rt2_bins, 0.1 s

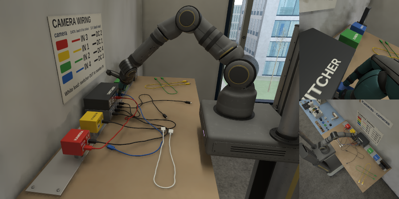R 571 -207 93, 39 -2 -92, -6 -100 0, 1, tips 10 30 104, 13 49 106, 6 38 53. Base. Camera 280 740 495, 13 -90 -41, -99 -14 1

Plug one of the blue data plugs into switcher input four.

0 127 128 128 127 127 133 255 128 128 128 128 128 128 128 128 128 128 128 128
